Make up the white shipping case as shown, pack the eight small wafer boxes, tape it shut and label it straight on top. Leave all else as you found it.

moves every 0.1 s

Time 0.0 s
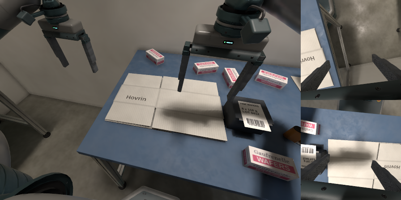C548 R538571320500600500404500528128e614539309 L427581367500600500404500528128e364550324 E516548

R501499499 L501499499
E491499
E467496
E434493
E400489
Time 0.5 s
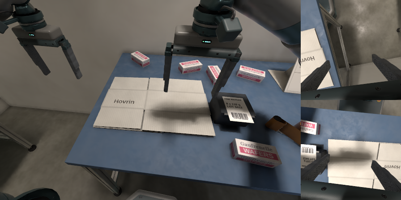C547 R523571325500600500401500513128e600539326 L407581354500600500401500512128e351550302 E507547

E376487
E366485
E372486
E393488
E427492
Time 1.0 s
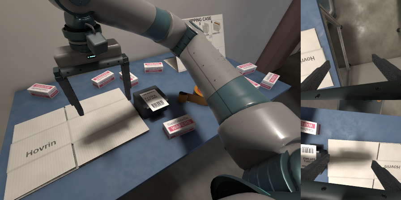C543 R466572322500600500411500454128e529540365 L354583280500600500411500454128e337552205 E473543

hold
hold
hold
hold
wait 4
Re495509499
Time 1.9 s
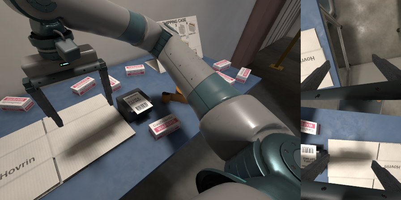C542 R454573316500600500418500443128e510541368 L349583259500600500418500443128e342552183 E465542

hold
hold
hold
hold
R515498512501500501500e525488507
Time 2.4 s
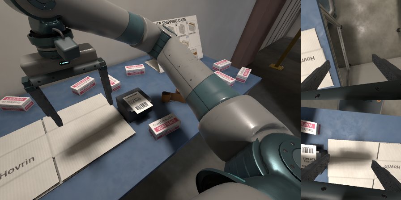C542 R454572316500600500418500443128e509542368 L349582259500600500418500443128e342552183 E465542

R528498525502500502500e553474512
R540497536503500502500e576464513
R544499538503500502500e582463508
R544498538503500502500e583464502
R543497539503500502500e581468497
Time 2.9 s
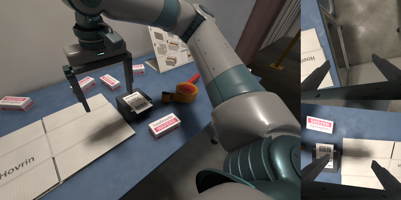C542 R469572331498600504418500443128e536529372 L348582259500600500418500443128e342552183 E465542

R544497540503500502500
R545498540503500502500e569500497
R545499540503500502500
R544499540503501502500
R543498539503500502500
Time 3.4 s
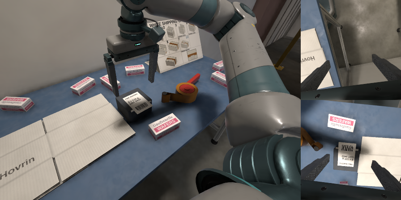C542 R487572347494600508418500443128e565528370 L348583259500600500418500443128e341552183 E465542

R542498539503500502500
R542498540503500502500
R543499540503501502500
R543500540504501502500
R542499540e544512483
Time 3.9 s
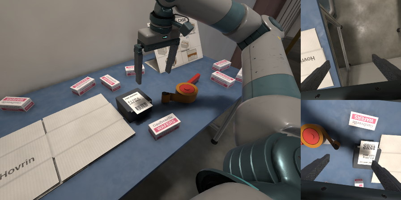C542 R504572364491599512418499443128e587536365 L348583259500600500418500443128e341552183 E465542

R542498540504500501500
R542497540504500502500
R543498540504500502500
R542499537504500502500
R531500527
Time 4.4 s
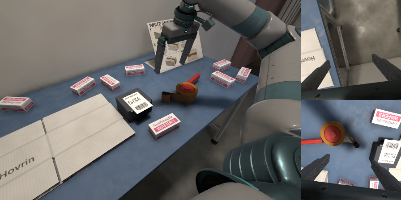C542 R519571379488598516418499442128e603541357 L348582259500600500418500443128e341552183 E465542

hold
hold
hold
hold
hold
hold
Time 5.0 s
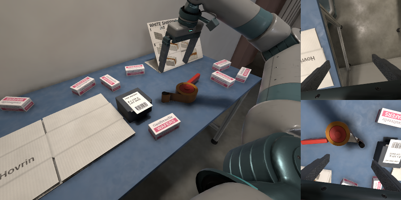C542 R524571383488598517418500443128e606542355 L348582259500600500418500443128e341552183 E465542

hold
R500498499
hold
R501498498
hold
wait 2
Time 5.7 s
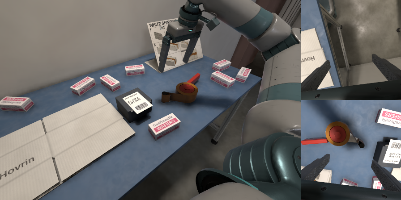C542 R524571383488598517418500443128e606542355 L348582259500600500418500443128e341552183 E465542

hold
R511498516505500504500
R523497533511500508500
R534497546515500511500
R538497550517500512500
R538496550518500512500
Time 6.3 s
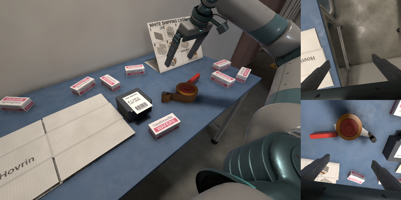C542 R532570395478593530418499442128e617547348 L348582259500600500418500443128e341552183 E465542

R537496549518501512500 L500499499
R536496549518501512500
R536496549518501512500
R536495548518500512500
R536494547518500512500
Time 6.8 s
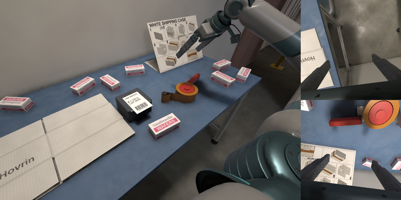C542 R547569416463578551418499443128e631552333 L348582259500600500418500443128e341552183 E465542

R536494546518500512500
R537494547518501512500
R538495547518501512500e514508478 Le499500501
R537494544517501511500
R527495531513501508500
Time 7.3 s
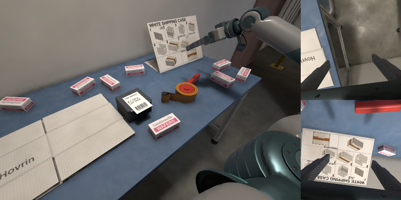C542 R562567436452556567418499442128e638555322 L348582259500600500418500443128e341552183 E465542

hold
hold
hold
hold
hold
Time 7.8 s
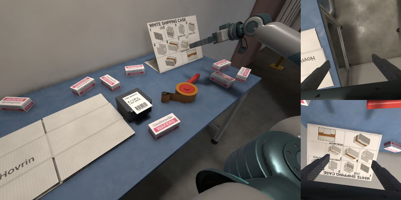C542 R565567440451550571418500443128e639556321 L348582259500600500418500443128e341552183 E465542

R500498499 L500498499
R500495499e499497501 L500495499e500495500
R500489499e499492501 L500490499e500490500
R500483499e499485501 L500485499e500484500
R500478499e499480501 L500479499e500480501
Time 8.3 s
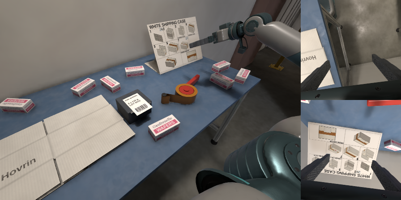C542 R565566440451550571418500443128e639557321 L348582259500600500418500443128e341552183 E465542

R500473499e499478502 L500474499e499478503
R500470499e499475502 L500470499e500475503
R500470499e499475502 L500471499e499476503
R500471499e499474501 L500472498e500474501
R500472499e500474501 L500473498e500474501
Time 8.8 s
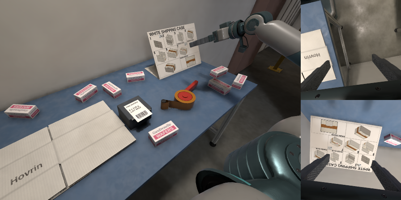C542 R565565440451550571418500443128e639557321 L348581259500600500418500443128e341553184 E465542

R500473499e500474500 L500474498e500474501
R500475498e500475500 L501475499e500475501
R500475499e500476501 L501476499e500477501
R500477499e500478501 L500478499e500478501
R500478499e499480501 L500479499e499481502
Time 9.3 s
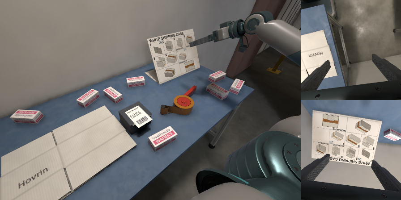C542 R565565440451550571418500443128e639556321 L348580259500600500418500443128e341552184 E465542

R500475499e499478501 L500477499e500478501
R500473498e500475501 L500475499e500476501
R500475498e500475500 L500476499e500475500
R500478498e500477500 L500478498e500477500
R500477499e499478501 L500478499e500478501
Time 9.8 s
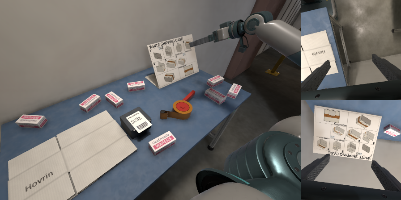C542 R565565440451550571418500443128e639557321 L348581259500600500418500443128e341552184 E465542

R500477499e499479501 L500478499e499479501
R500474499e499476501 L500475499e500476501
R500473499e500473501 L500473499e500474501
R501473499e500473500 L500473498e500474501
R501475498e500475501 L500475498e500476501
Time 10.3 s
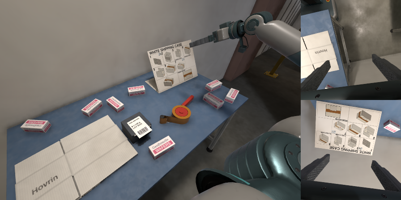C542 R565565440451550571418500443128e639557321 L348581259500600500418500443128e341552184 E465542

R500476499e499478501 L500477499e499478501
R500474499e499476501 L500475499e500476501
R500472499e499474501 L500474499e500474502
R500472498e500473501 L500473499e500474501
R500475498e500476501 L501475498e499477502
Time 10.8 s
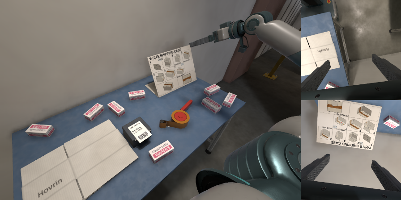C542 R565565440451550571418500443128e639557321 L348581259500600500418500443128e341552184 E465542

R500474498e500475501 L500474498e500475501
R500474499e500474501 L500475499e500475501
R500476499e500475500 L500477499e500475500
R500481499e500477500 L500482499e500479499
R500486499e500483500 L500487498e500485499
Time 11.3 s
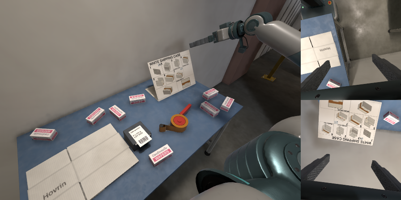C542 R565566440451550571418500443128e639556321 L348581259500600500418500443128e341551183 E465542

hold
hold
hold
hold
E510504
E534513
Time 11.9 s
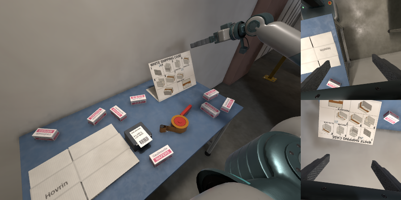C542 R569567439452550572417500445128e641556318 L349582262500600500417500444128e340552186 E466542

R500498498 E568525
E600537
E620545
L500499499 E623546
E606540
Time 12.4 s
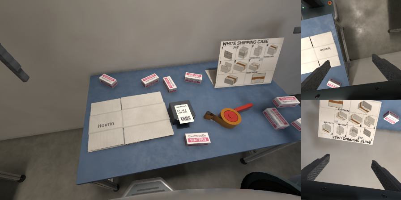C554 R665563376495550587400500495128e665552236 L386578336500600500400500494128e340548275 E497554

E574527
hold
hold
hold
hold
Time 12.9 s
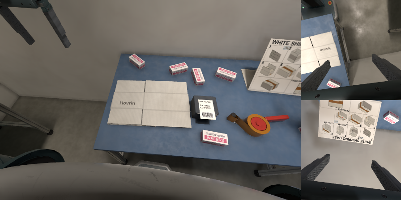C558 R690562342512550586401500514128e663551204 L408577357500600500401500514128e351547306 E508558

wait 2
R497500499500500500492 L500501499500501500497
R484508502497499501500 L503510499500505500500e499500499
R468517505493499501491 L506520500500511500496e498499497
R456524508489499501500 L508528500500515500500e498498497
R451527509488499501492e504498521 L509531501500517500497e498499497
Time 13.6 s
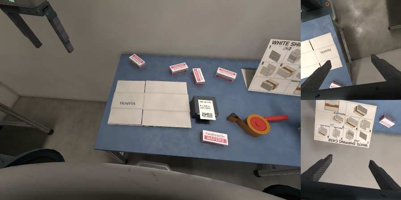C558 R682567343511555583401500513112e663550206 L410583358500600500403500523121e351547306 E508558

R450527510488499501500 L510531501500517500500
R449528510488498501492 L511532500501517499497
R449527510487498502500 L511531500501517499500
R449528510487498502492 L511531499500517499497
R449528510487499502500 L511530500500517500500
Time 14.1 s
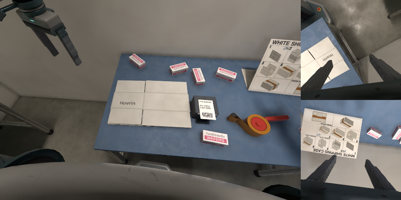C558 R662579348508569572401500512088e665549217 L414596358500600500411500546112e351549306 E508558

R449527510488499501492 L511530500500517500496
R449526509488499501500 L511531501501517500500
R450526507488498501492 L511531500501517500497
R450526508488498502500e498496546 L511532500500517500500
R450526509487498502492 L511531500500517500497
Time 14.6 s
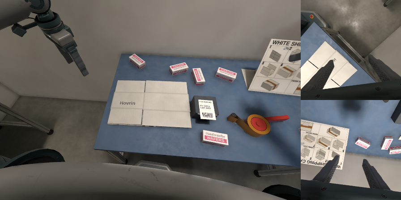C558 R641590352506581559400500510072e666548233 L419609358499600500425500567105e352554308 E508558

R450526509487499502500 L512532500500517499500
R450527508487499501492 L513532500500517499497
R450527508488499501500e490498553 L513531500501517499500
R450527508488499501492 L513530500501517500496e507512508
R450526508488499501500 L512530500501517500500
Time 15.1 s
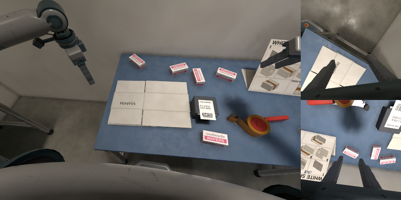C558 R620602356504590543400500508048e663547255 L425623359500600500444500583095e355560310 E508558

R450525508488498502492 L511530500500517500497
R449526508488498502500 L511530500500517500500
R450526507488498502493 L511530500500517500497
R453529504489499501500 L511530500500517500500
R457533502491500501493 L510531501501517499497
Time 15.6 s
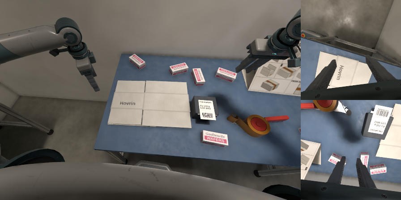C558 R600614359501596527400499506033e655549276 L430636359500600500466500594089e358565313 E508558

R460536501492500501500 L511531500500517499500
R463537502493500501494 L511532500501517500497
R463538503493499500500e475515538 L511531500500517500500
R463538504493499500493 L512530500501517500496e511512509
R462538504493499500500 L512530500500517500500
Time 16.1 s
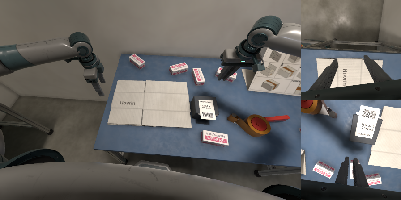C558 R584629361501599516400500506013e645554292 L434649360500600499490500600079e362571316 E508558

R462537504493500501495 L511528501501516500500
R462539502493500501500 L508521500500511500500
R462539502493500501493
R463539502493499501500
R465536502493499501500
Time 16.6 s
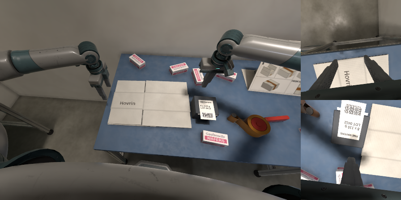C558 R570644362500600506400499506000e633563305 L437657360500600499505501600079e365574318 E508558

R475525501
hold
R496503499
hold
hold
